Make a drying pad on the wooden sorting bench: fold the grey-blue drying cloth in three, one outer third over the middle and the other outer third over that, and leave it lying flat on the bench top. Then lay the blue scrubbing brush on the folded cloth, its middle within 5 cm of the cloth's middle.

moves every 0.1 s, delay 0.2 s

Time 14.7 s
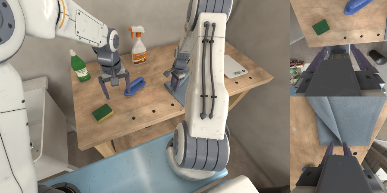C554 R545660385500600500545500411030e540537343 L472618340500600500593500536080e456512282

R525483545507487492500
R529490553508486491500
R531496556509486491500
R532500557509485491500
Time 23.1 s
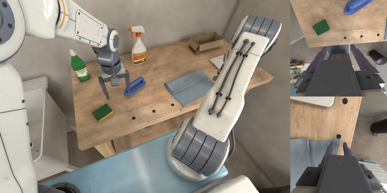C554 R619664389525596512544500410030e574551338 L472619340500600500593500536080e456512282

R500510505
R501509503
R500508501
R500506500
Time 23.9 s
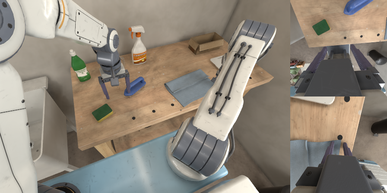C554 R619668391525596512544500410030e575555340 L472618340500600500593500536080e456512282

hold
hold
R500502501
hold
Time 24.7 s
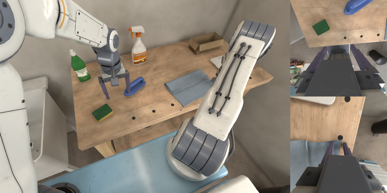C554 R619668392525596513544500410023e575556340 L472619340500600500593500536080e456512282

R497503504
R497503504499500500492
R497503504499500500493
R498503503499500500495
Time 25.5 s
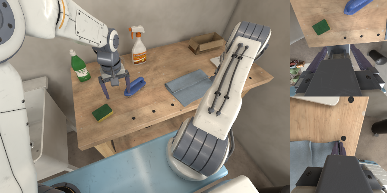C554 R618669394525596512544500410003e574557341 L472618340500600500593500536080e456512282

hold
hold
R497491505501499500500
R493479511501499499500
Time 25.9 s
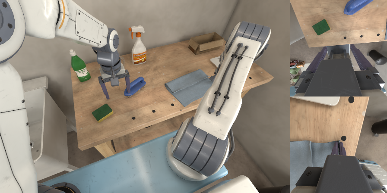C554 R618669394525596512544500410003e574557341 L472619340500600500593500536080e456512282

R488466521502500497500
R483460529502500496500
R479463537502500496500
R475469543502500496500
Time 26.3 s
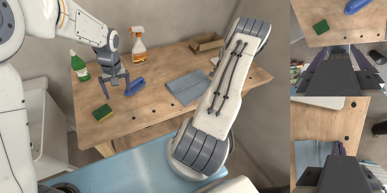C554 R615660400527595514545500410003e570552342 L472618340500600500593500536080e456512282

R473481547502500496500
R472493549502500496500
R473506546502500496500
R476517540502500496500
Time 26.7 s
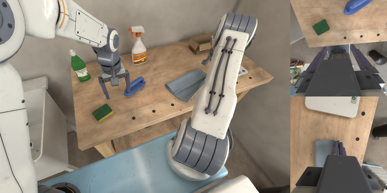C554 R606652415532594516545500410003e562555347 L472618340500600500593500536080e456512282

R482524530502500497500
R488526521502500497500
R493519512
hold
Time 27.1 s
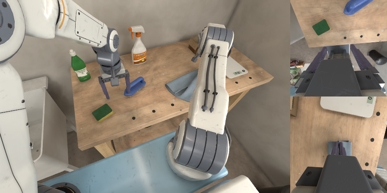C554 R600658426535592517544500410003e557568352 L472618340500600500593500536080e456512282

hold
hold
hold
R500499501500500500526
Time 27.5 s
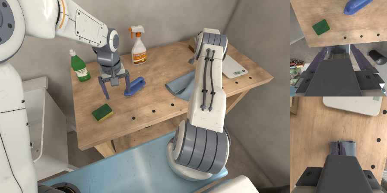C554 R599661428536591518545500410003e556571353 L472618340500600500593500536080e456512282

R499497502
R499489502
R497481499500499501500
R491478485498495502500
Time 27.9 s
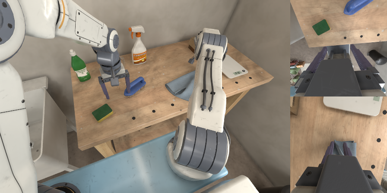C554 R598660428536591518545500410029e556570353 L472619340500600500593500536080e456512282

R483482468496491505500
R476489453494487506500
R472495445493486508500
R471499442492485508500
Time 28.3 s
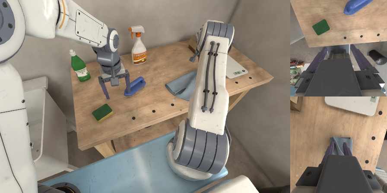C554 R594654420531593518552499415029e555556349 L472619340500600500593500536080e456512282

R471502441491485508500
R471503441491485508500
R470504441492485508500
R470504441492485508500
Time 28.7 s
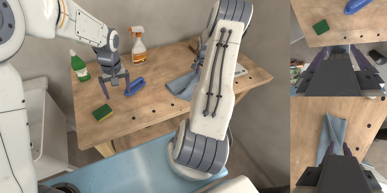C554 R584654401520597514567497425029e555541342 L472619340500600500593500536080e456512282

R471505441492485508500
R472511443492485508500
R474518447492485508500
R479526458493487508500
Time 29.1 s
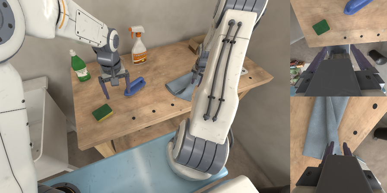C554 R574656381509599508579498439029e554533336 L472619340500600500593500536080e456512282

R485528471494489506500
R492521485496493504500
R496511493
R499503498
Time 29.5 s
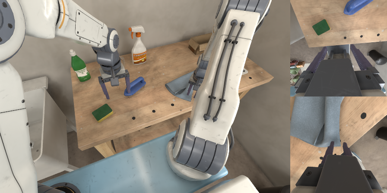C554 R568664370501600501587500450029e556535338 L472619340500600500593500536080e456512282

hold
hold
R501503500
R501506501
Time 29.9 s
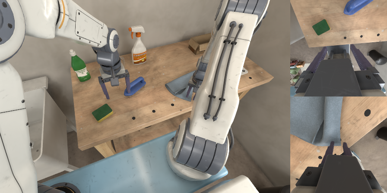C554 R568665369500600501587500451029e556536338 L472619340500600500593500536080e456512282

R501509501
R500509500
R500508500
R500506500
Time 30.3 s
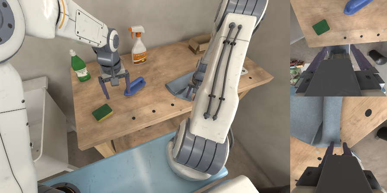C554 R568668369500600500587500451029e556538339 L472618340500600500593500536080e456512282

hold
hold
hold
R500502500
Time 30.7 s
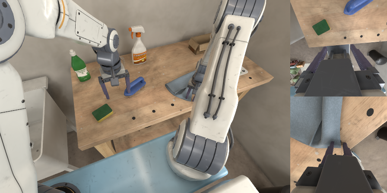C554 R568669369500600501587500451029e557539340 L472618340500600500593500536080e456512282

hold
R499502501
R497502502
R496502502500500500493
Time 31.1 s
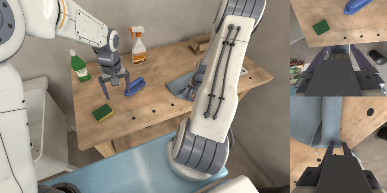C554 R568669369500600501587500451029e557539340 L472619340500600500593500536080e456512282

R495502502
R495502502500500500490
R495502502
R495502502499500500492
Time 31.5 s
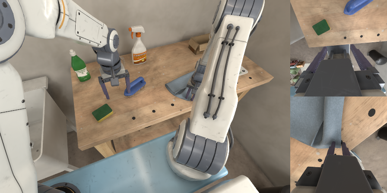C554 R567669370500600501587501451016e556539340 L472619340500600500593500536080e456512282

R496502502
R497502501
R498502501
R498503501
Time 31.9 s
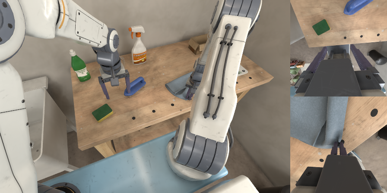C554 R565669371500600500587500451006e555539341 L472619340500600500593500536080e456512282

hold
hold
R499502500
R499502500500500500495
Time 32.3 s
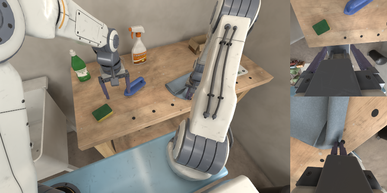C554 R565669371500600500587500451006e555539341 L472618340500600500593500536080e456512282

hold
R499503499
R500503499
hold
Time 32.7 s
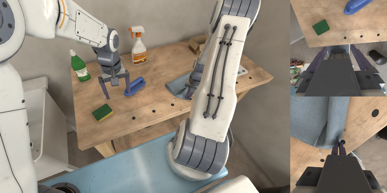C554 R565669371500600500587500451004e555539341 L472618340500600500593500536080e456512282

hold
R496490503500504500500
R491478507500509500500
R484466515500514500500
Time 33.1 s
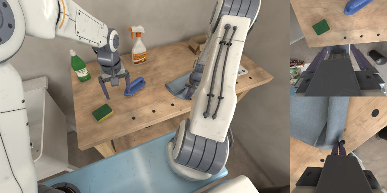C554 R565669371500600500587501450004e555539341 L472619340500600500593500536080e456512282

R478461521500517500500
R472463528500519500500
R467470532500520500500
R463481536500520500500
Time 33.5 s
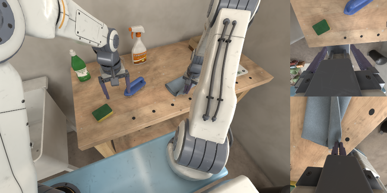C554 R558657378500600500576500435004e548532337 L472618340500600500593500536080e456512282

R461493537500520500500
R463507535500519500500
R468517531500518500500
R476524523500516501500
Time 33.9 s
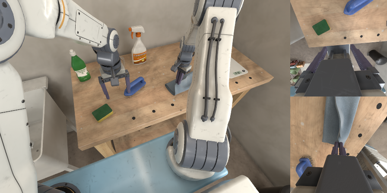C554 R546653390501600500559500419004e540534341 L472618340500600500593500536080e456512282

R484526516500513501500
R491519509501508500500
R496510504501504500500
hold
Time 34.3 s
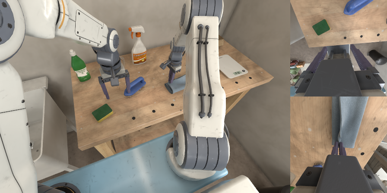C554 R539661396500600499546500411004e536543347 L472618340500600500593500536080e456512282

hold
hold
R500500500500500500526 L491500494
R499501501 L480500488
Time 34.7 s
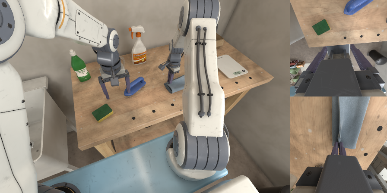C554 R539661397500600500545500411004e536543347 L472619340500600500593500536080e456512282

R496505507 L467500481
R493510513 L459500477
R489509521 L454500474
R487502524 L453500473
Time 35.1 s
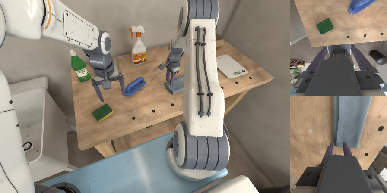C554 R538663399500600500545500411030e536545348 L463619335500600500593500536080e452510277

R488485522 L456499474
R490469516500500500508 L460500477
R484460505500497500500 L468500481
R475458495500494500509 L475500486
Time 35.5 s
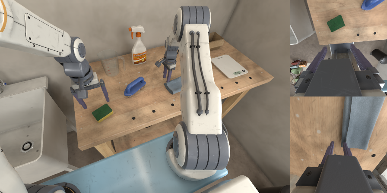C554 R534660406500600500545500411038e533548350 L448618326501600500593499536080e446506270

R465460488500491500500 L485500491
R460463484500491500510
R454470481500490500500
R449479479500490500508
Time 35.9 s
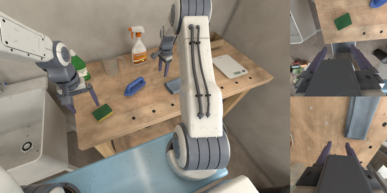C554 R524646403500600500552500415057e528539344 L441618322500600500593500536080e444506268

R446489478500490500500
R444497478499490500500
R444502477499490501500
R445504478500490501500
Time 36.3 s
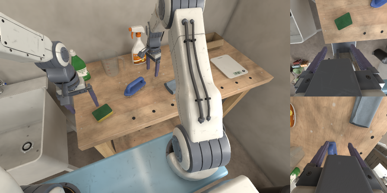C554 R506641396501600500562500421065e518533339 L441619322500600500593500536080e444506268

R451504480500491501500
R460503484500492500500
R475502489
hold
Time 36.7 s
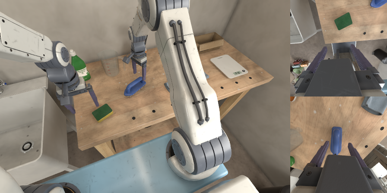C554 R489642389500600500570500429065e509532336 L441619322500600500593500536080e444506268

hold
hold
hold
R500514502500501501500
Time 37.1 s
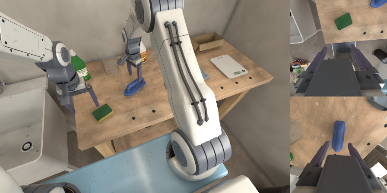C554 R486642388500600500571500430065e508532335 L441619322500600500593500536080e444506268

R500528503
R500536503
R500533502500501500500
R500521501
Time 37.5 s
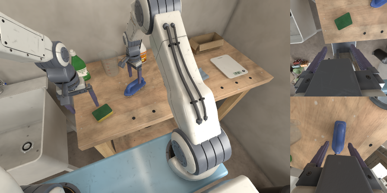C554 R486649389500600500571500429065e507537338 L441619322500600500593500536080e444506268

R500511500
R500503500
R500500499500500500460
R500500500500500500460
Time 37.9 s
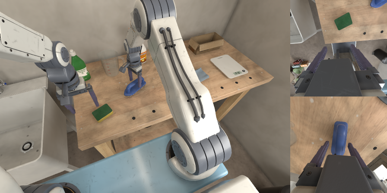C554 R486655389500600500570500429065e506540340 L441618322500600500593500536080e444506268

R500500500500500500460
R500500500500500500474
hold
hold
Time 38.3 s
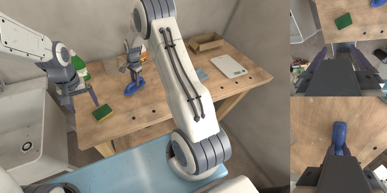C554 R486655389500600500570500429025e506540340 L441619322500600500593500536080e444506268

R503485501
R507471502500501500500
R520459505500503500500
R533459507500505500500
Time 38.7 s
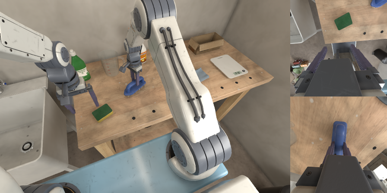C554 R487651389500600500570500429025e507538339 L441619322500600500593500536080e444506268

R547470510500506500500
R556483511500506500500
R561493513500506500500
R563498513500506500500
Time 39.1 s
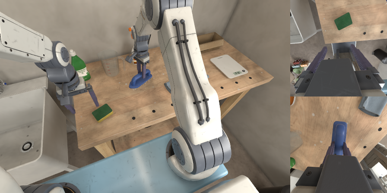C554 R500640392499600500566500425025e516531336 L441619322500600500593500536080e444506268

R563498514500506500500
R563499514500506499500
R564499514500507499500
R564500513500507499500
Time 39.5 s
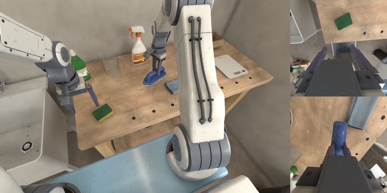C554 R522640397499600500560500420025e527531339 L441619322500600500593500536080e444506268

R564499513500506500500
R563499513500506500500
R563499514500506500500
R563500514500507499500
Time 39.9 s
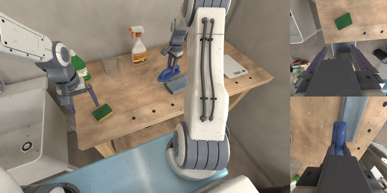C554 R543639401499600500554500416025e538534341 L441618322500600500593500536080e444506268

R563504514500507499500
R561508513501506499500
R550515510501504500500
R536519507
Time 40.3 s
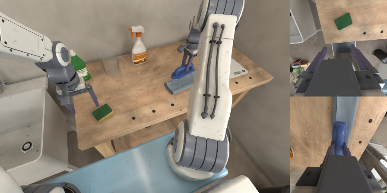C554 R565641406500600500547500412025e549541344 L441619322500600500593500536080e444506268

R520515504500501500500
hold
R502502501
hold
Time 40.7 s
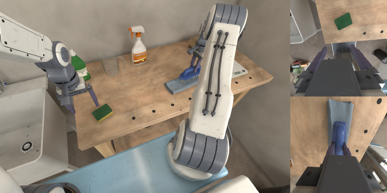C554 R574646407499600500545500411025e555548346 L441619322500600500593500536080e444506268

hold
hold
R499504500
R499509501
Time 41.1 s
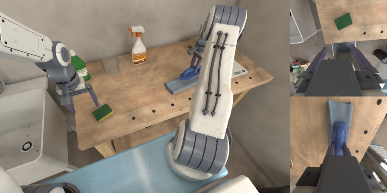C554 R574646408500600500545500411025e555548346 L441619322500600500593500536080e444506268

R499513501
R500512501
R500509501
R500506500
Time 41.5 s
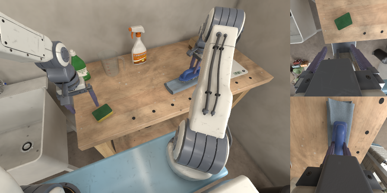C554 R574650408500600500545500411025e555550347 L441619322500600500593500536080e444506268

R500504500
hold
hold
hold
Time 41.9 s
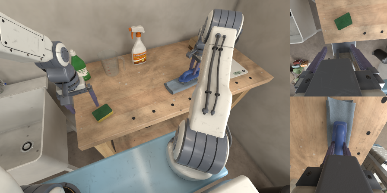C554 R574651408500600500545500411025e555551347 L441619322500600500593500536080e444506268

R500499500500500500535
R500497500
R500489500
R500478499
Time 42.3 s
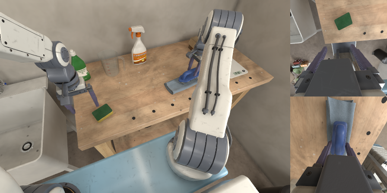C554 R574651408500600500545500411060e555551347 L441619322500600500593500536080e444506268

R499464497
R498453494
R494451483
R491454472
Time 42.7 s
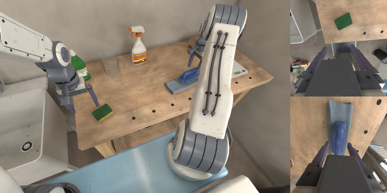C554 R574641407500600500545500411060e554545345 L441619322500600500593500536080e444506268

R488463460
R486470455
R487477457
R489482464
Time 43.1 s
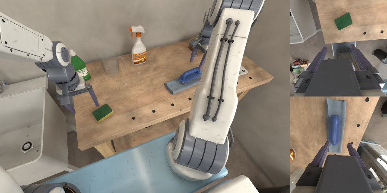C554 R570627396500600501545501411060e551529334 L441619322500600500593500536080e444506268

R493489477
hold
R499499496
hold
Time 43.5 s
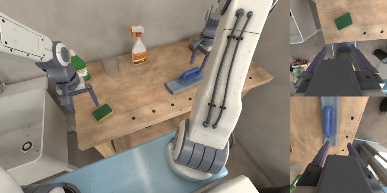C554 R567623387500600500545501411060e548521327 L441619322500600500593500536080e444506268

hold
hold
hold
hold
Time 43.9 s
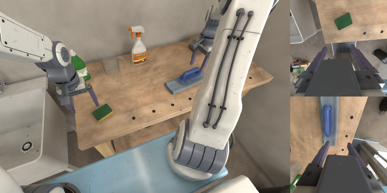C554 R567623387500600500545500411060e548521326 L441619322500600500593500536080e444506268

hold
hold
hold
hold
